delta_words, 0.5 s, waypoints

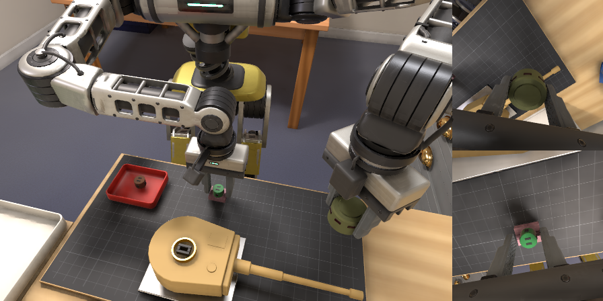R -17 517 391, 0 100 0, -97 0 23, 36. L 173 374 239, 1 100 0, 43 0 -90, 48. Base. Camera 555, 0 72 70, 100 0 0

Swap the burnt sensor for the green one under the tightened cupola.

R down 4 away 3 close 6 L right 0 close 10 B500500500
